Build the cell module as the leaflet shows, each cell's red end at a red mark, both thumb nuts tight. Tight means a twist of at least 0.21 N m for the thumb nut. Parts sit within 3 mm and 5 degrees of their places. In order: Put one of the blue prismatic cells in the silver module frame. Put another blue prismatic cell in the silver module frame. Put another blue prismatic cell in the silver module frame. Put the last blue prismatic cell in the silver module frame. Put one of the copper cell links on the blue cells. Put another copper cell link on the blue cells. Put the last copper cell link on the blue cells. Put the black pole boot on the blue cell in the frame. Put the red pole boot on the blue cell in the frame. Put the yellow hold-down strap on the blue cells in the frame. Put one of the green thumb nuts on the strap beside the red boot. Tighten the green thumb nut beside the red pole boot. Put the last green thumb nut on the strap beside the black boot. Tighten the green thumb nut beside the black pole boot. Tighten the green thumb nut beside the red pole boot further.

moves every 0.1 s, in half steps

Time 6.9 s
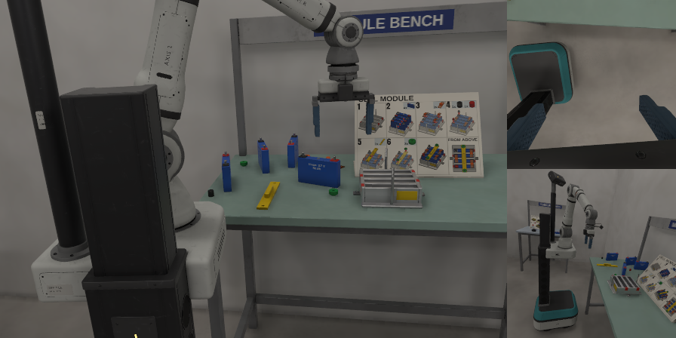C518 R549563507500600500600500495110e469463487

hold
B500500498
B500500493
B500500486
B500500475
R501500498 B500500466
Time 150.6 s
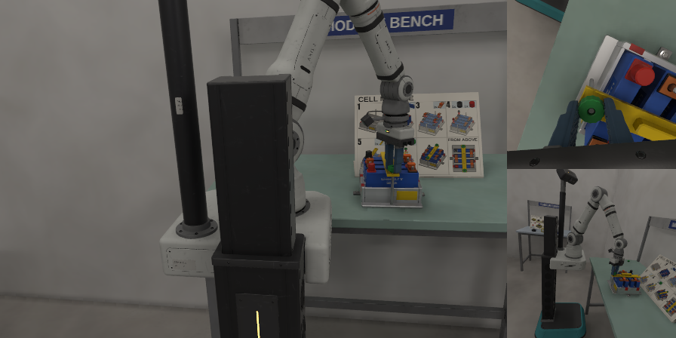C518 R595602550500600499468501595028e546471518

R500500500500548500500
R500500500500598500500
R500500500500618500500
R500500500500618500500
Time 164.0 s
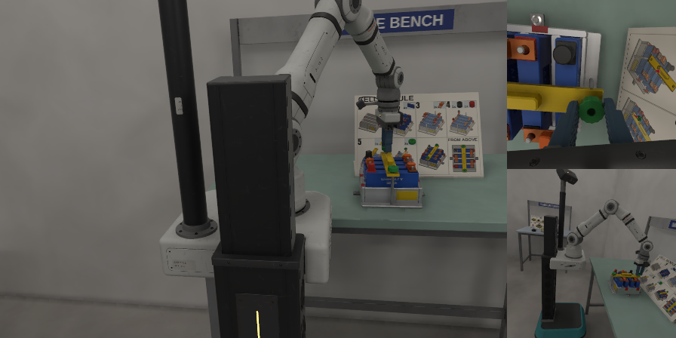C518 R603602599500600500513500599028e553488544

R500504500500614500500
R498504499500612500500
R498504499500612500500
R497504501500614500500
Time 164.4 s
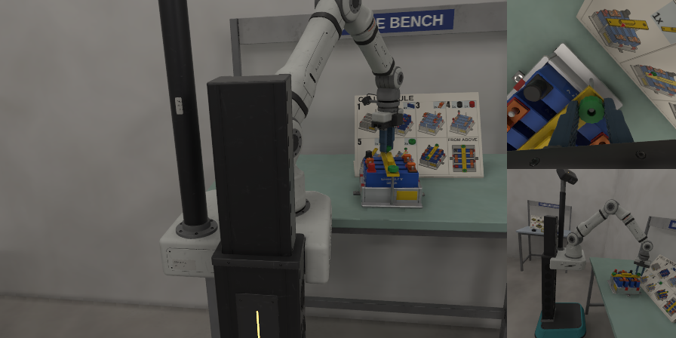C518 R603602599500600500582500557028e553488544

R497504501500614500500
R497504501502612501500
R497504501502612501500
R497504501499612502500
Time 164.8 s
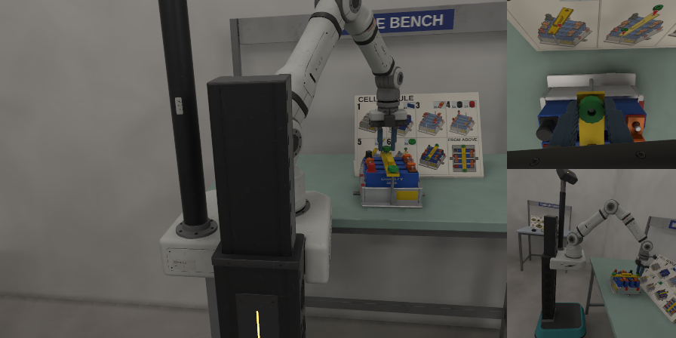C518 R602602599500600501597500477028e553488544

R497504501501612503500
R497504501502614501500
R499504502502614501500
R499504502502612501500
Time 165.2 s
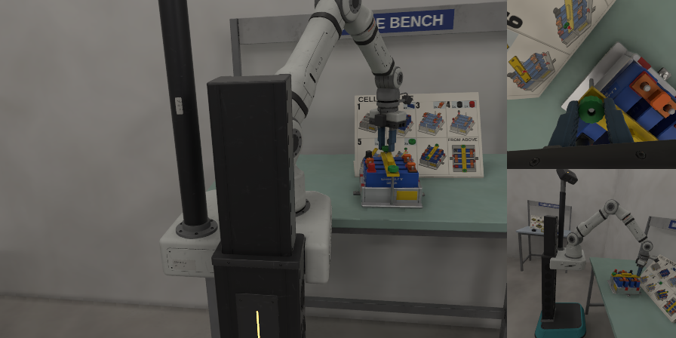C518 R602602600500600500548500412028e553488544

R499504502502612501500
R499504502502614501500
R499504502502614501500
R499504502502612501500
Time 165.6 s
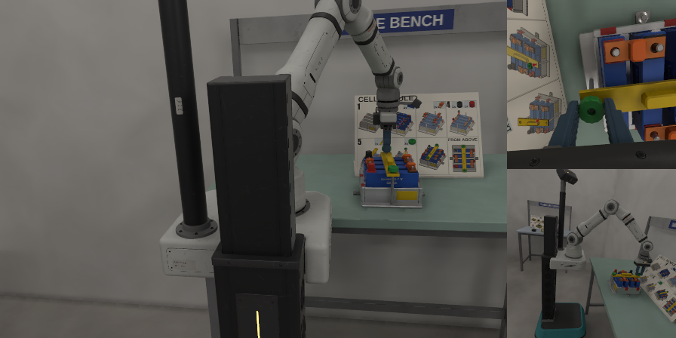C518 R602602600500600500467500405028e553488544

R499504502502612501500
R499504502502612501500
R499504502502614501500
R500504500502614501500
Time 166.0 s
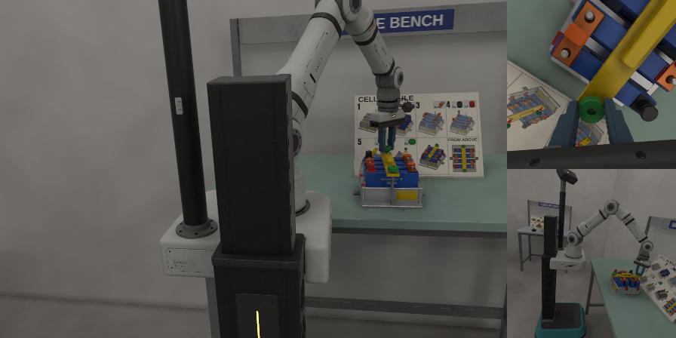C518 R603602600500600500408500461028e553488544

R500504500500612500500
R500504500500612500500
R500504500500606500514
R500504500500568500509
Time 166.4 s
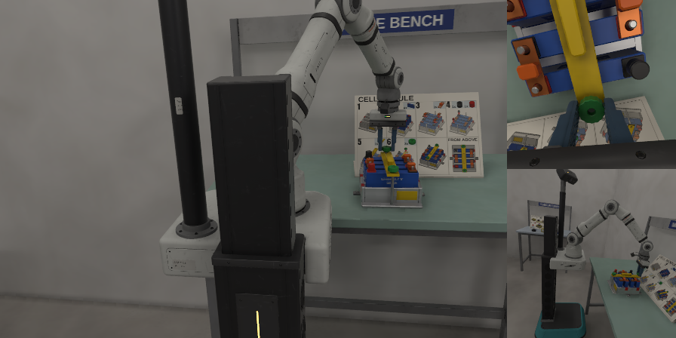C518 R604602600500600500405500531028e553488544

R500504500500518500500
R500502500500456500500
R500498500501408498500
R500498500501386498500
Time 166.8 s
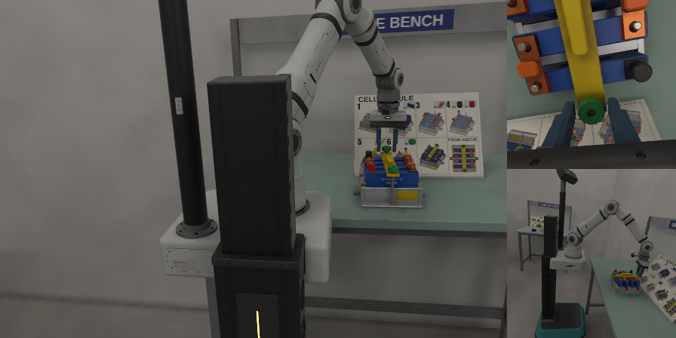C518 R604602600500600500401500517037e553488544

R500498500500382500500
R500500500500380500500
R500500500500380500500
R500498500500380500500
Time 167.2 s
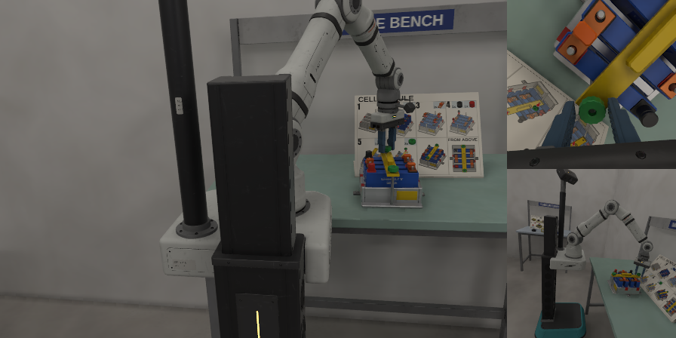C518 R603602601500600501425501434037e553488544

R500498500500382500500
R500500500500382500500
R498500499500380500500
R498500499500380500500
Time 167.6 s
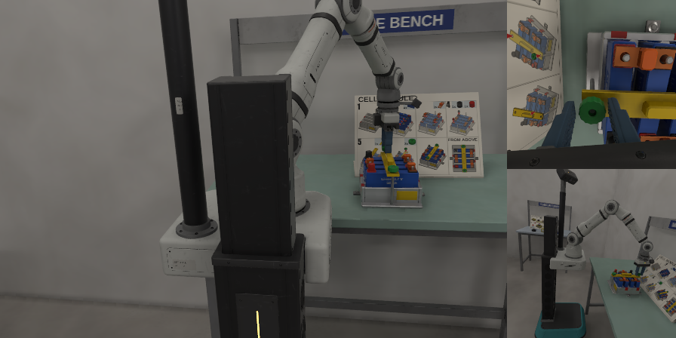C518 R602602600500600501505501400037e553488544

R500498500500382500500
R500500500500382500500
R501500498500380500500
R501500498500380500500
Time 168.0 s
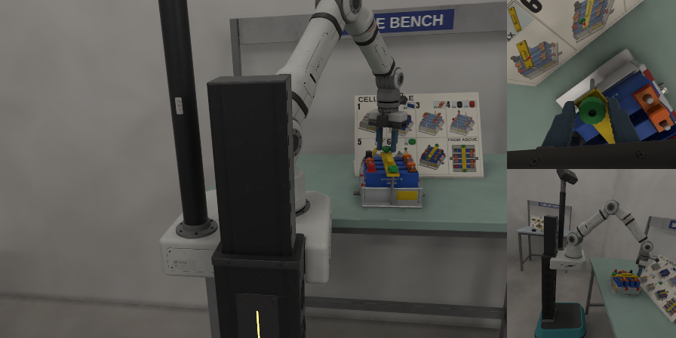C518 R602602600499600501573501432037e553488544

R500498500501382498500
R500498500501382498500
R500498500498380499500
R500500500498380499500
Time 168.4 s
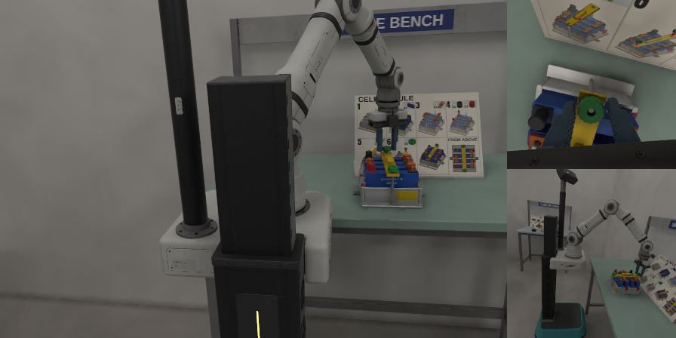C518 R603602599500600500597500526037e553488544

R500500500500382500500
R500498500500382500500
R500498500500380500500
R500500500500380500500
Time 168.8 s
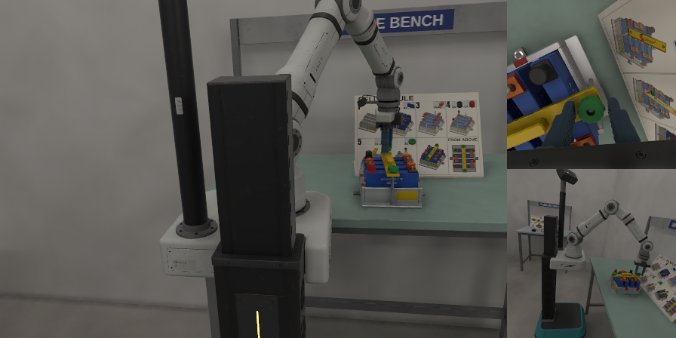C518 R603602599500600500541500591037e553488544

R500500500500382500500
R500500500500382500500
R500500500500388500462
R498500499500430500500
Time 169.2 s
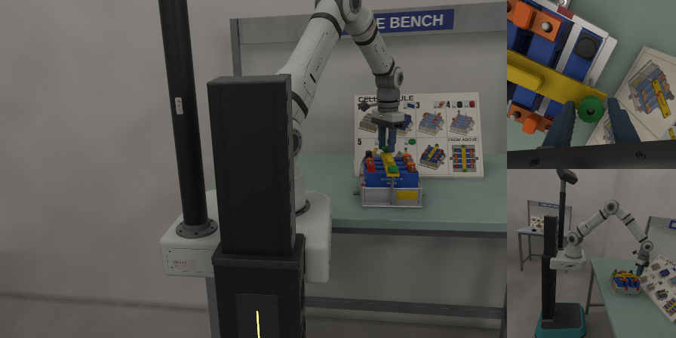C518 R604602600500600499456501590037e553488544

R498498499500474500500
R500498500
hold
hold
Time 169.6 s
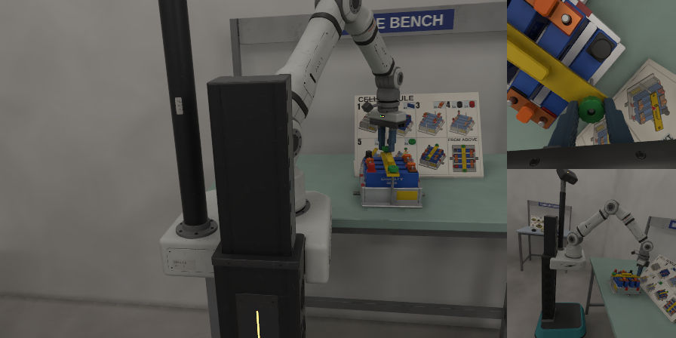C518 R604602600500600499446501584029e553488544

R500500500502500501500
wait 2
R500500500500550500500
R500500500500598500500
R500500500500616500500
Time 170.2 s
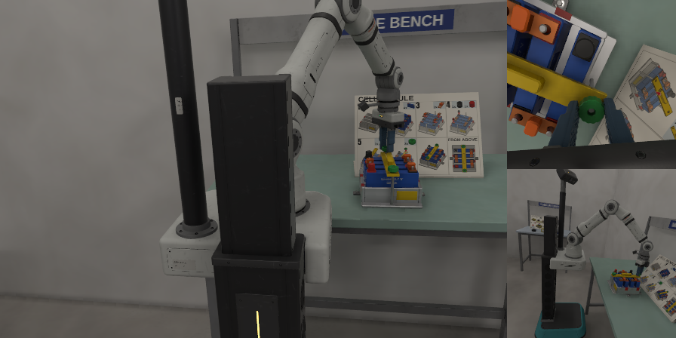C518 R604602599500600499479501598029e553488544

R500498500500618500500
R500498500500620500500
R500498500500620500500
R500498500500620500500
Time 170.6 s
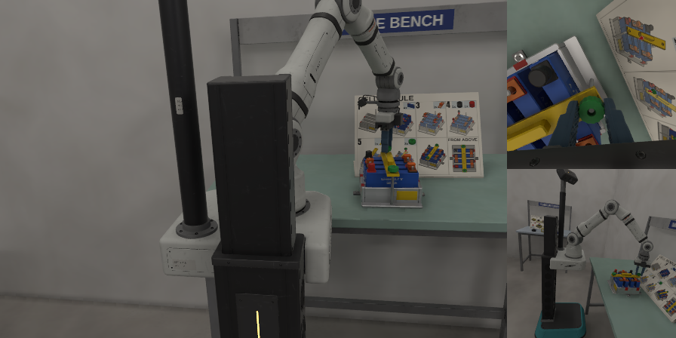C518 R603602599500600500563501578029e553488544

R500498500500618500500
R500498500500618500500
R500498500500620500500
R500498500500620500500
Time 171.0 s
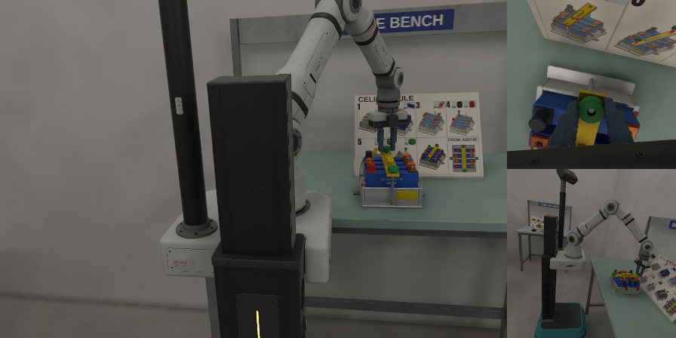C518 R602602599499600500600501500029e553488544

R500498500500618500500
R500498500500618500500
R500498500500620500500
R500498500500620500500
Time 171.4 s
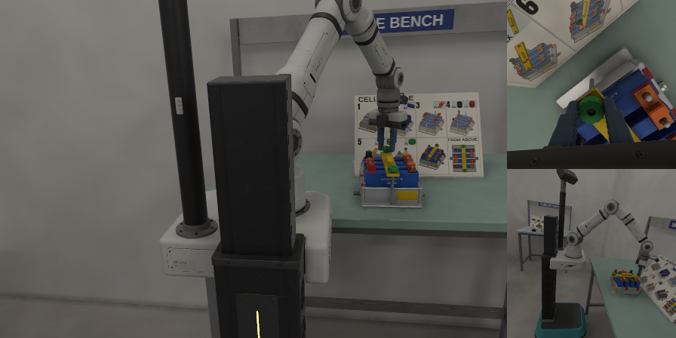C518 R602602600500600500563501422029e553488544

R500498500500618500500
R500498500500618500500
R500498500500620500500
R500498500500620500500
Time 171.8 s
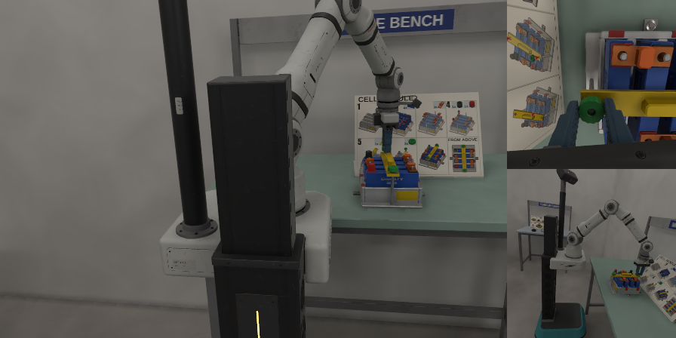C518 R602602600500600501490501400029e553488544

R502498501500620500500
R502498501500618500500
R502500501500618500500
R502500501500620500500
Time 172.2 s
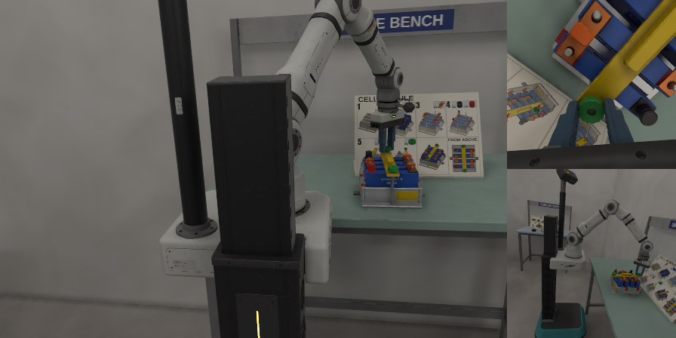C518 R603602600500600500411500454029e553488544

R502500501500620500500
R502500501500618500500
R500500500500610500514
R500500500500572500509
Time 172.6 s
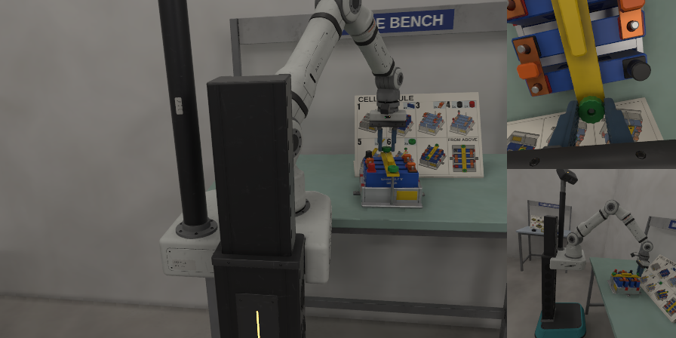C518 R604602600500600500404501530029e553488544

R500500500500520500500
R500500500500456500500
R500500500500406500500
R500500500500384500500
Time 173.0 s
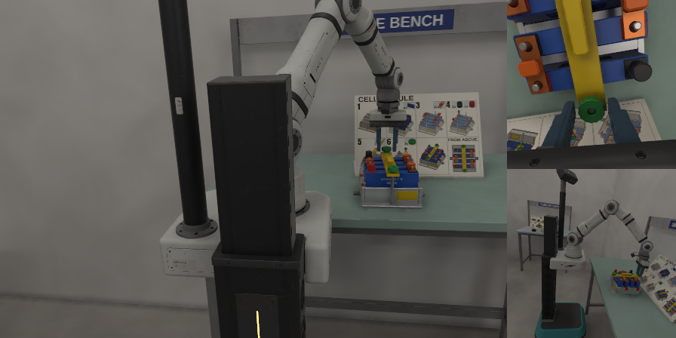C518 R604602600501600500401501516038e553488544

R500500500500380500500
R498500499500382500500
R500498500500382500500
R500498500500380500500
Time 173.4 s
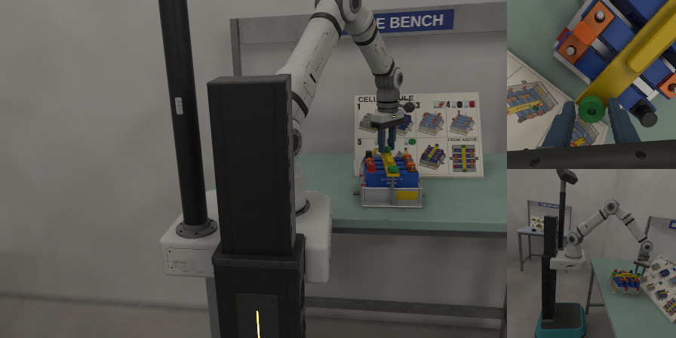C518 R603602601501600500425501434038e553488544

R500500500500380500500
R500500500499382502500
R498500499499382502500
R500500500500380500500
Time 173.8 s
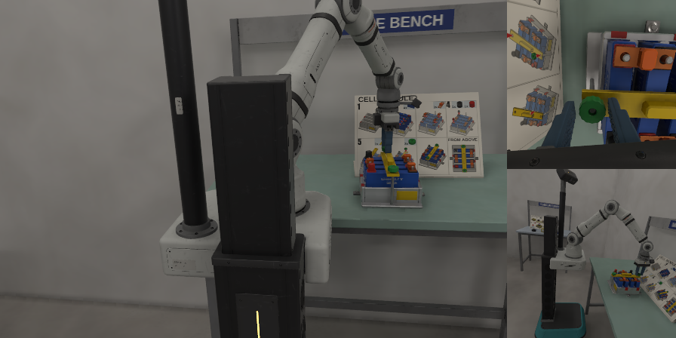C518 R602602600500600500505500400038e553488544

R501500498501380498500
R501500498500382500500
R500500500500382500500
R500500500500380500500
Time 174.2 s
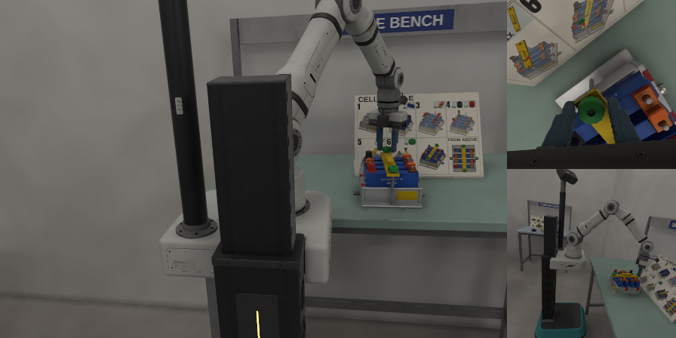C518 R602602600500600501581501441038e553488544

R498498499500380500500
R500498500500382500500
R500500500500382500500
R500500500500380500500
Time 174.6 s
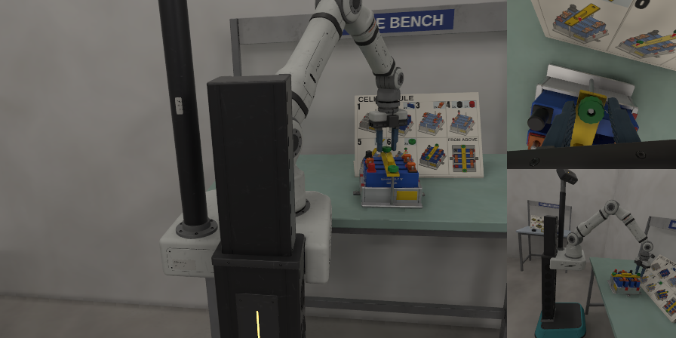C518 R603602599499600500597501526038e553488544

R500500500501380498500
R500498500501382498500
R500498500500382500500
R500500500500380500500
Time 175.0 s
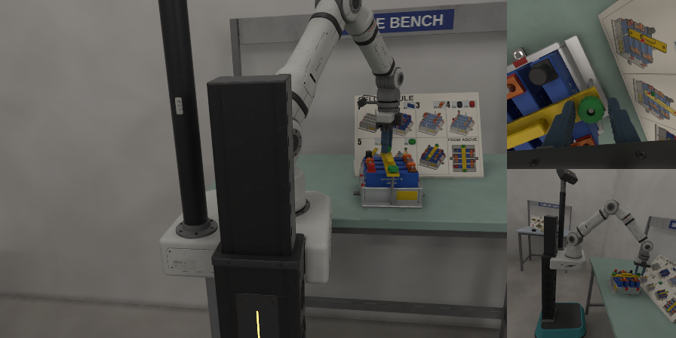C518 R603602599500600500540500591038e553488544

R500500500500380500500
R500500500500382500500
R500500500500390500462
R500500500500428500500
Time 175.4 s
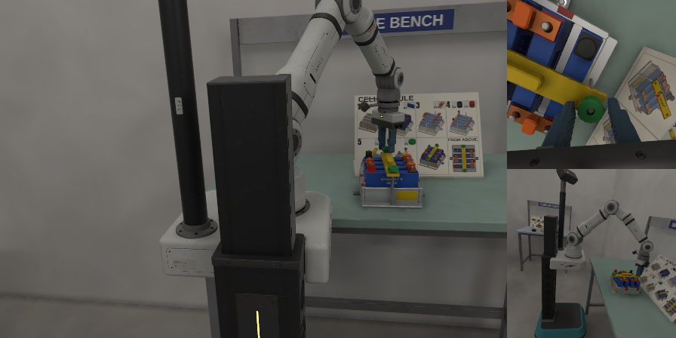C518 R604602600500600499456500590038e553488544

R498498499501472498500
hold
hold
hold
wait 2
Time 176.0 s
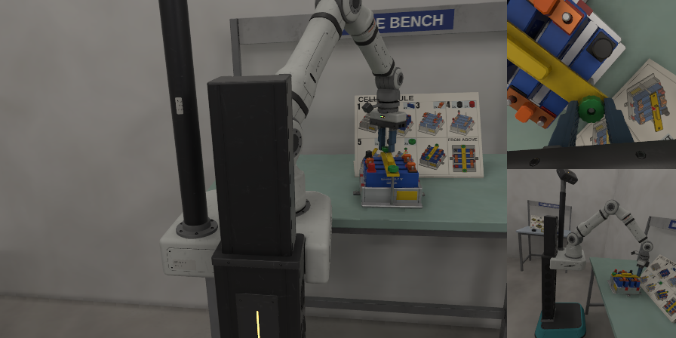C518 R604602600501600500445500584028e553488544

R498498499500550500500
R498500499500600500500
R500498500500620500500
R500498500502620501500
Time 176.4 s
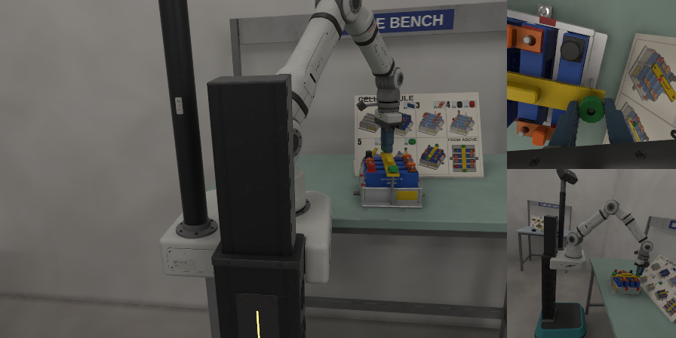C518 R604602599500600499500501600028e553488544

R499498502502620501500
R499498502500620500500
R499498502500620500500
R499498502502618501500
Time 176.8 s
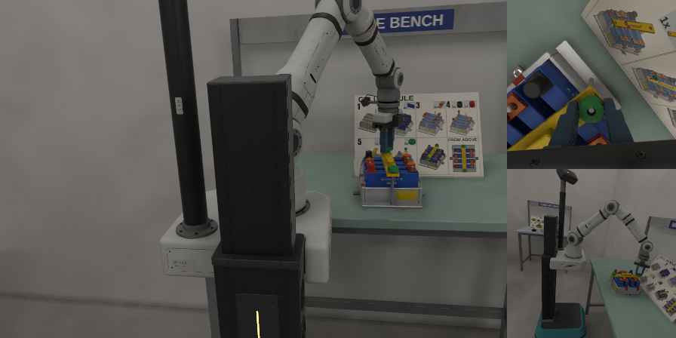C518 R603602599500600500571500571028e553488544

R499498502500618500500
R501498503500620500500
R501498503500620500500
R501498503500620500500
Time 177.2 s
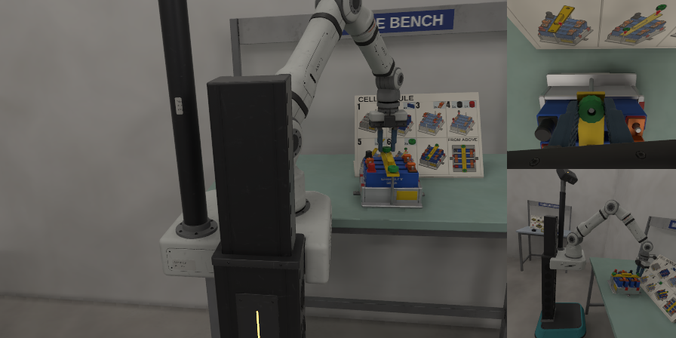C518 R602602599500600500598500478028e553488544

R501498503500620500500
R502500501500620500500
R502500501500620500500
R502500501500618500500
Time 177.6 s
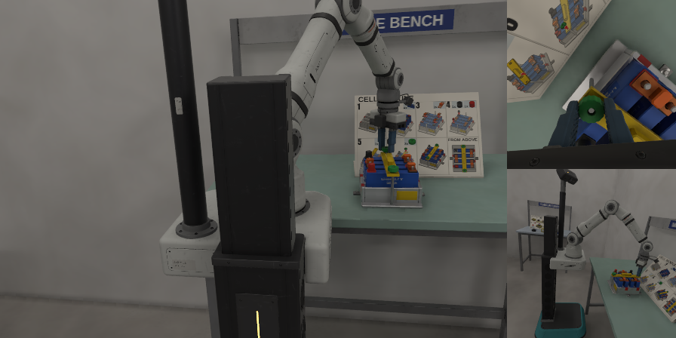C518 R602602600500600500544500410028e553488544

R502500501500618500500
R502500501500620500500
R502500501500620500500
R502500501500620500500
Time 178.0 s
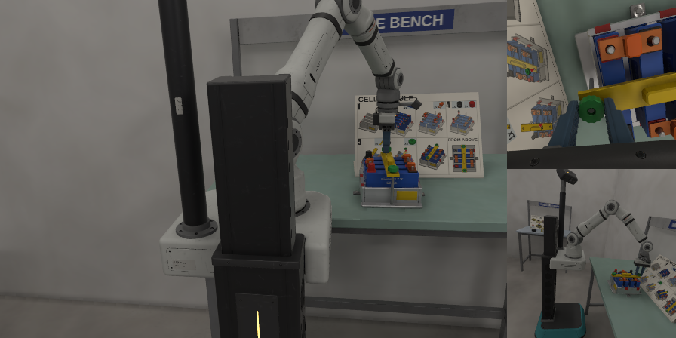C518 R602602600500600501458500409028e553488544

R503500499500620500500
R503500499500620500500
R501500498500618500500
R501500498500618500500
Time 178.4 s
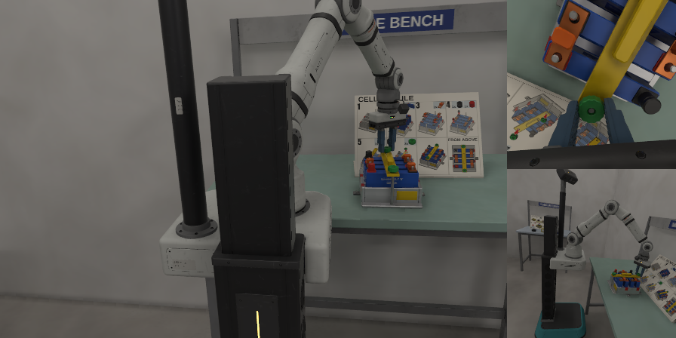C518 R603603601500600500403500476028e553488544

R500500500500620500500
R500500500500612500515
R500500500500572500509
R500500500500520500500
